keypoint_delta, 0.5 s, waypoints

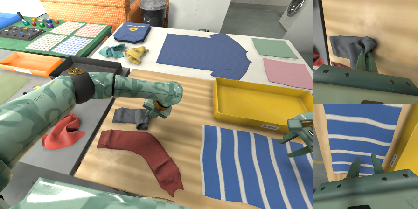R 421 423 156, 0 100 0, -14 0 99, 33. L -39 531 352, -44 89 14, 85 46 -26, 7. Base. Head 10 52. Camera 1405, 0 79 62, 100 0 0

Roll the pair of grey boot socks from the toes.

R500500500500500500500500500 L470470508540512488544524486 B500500500
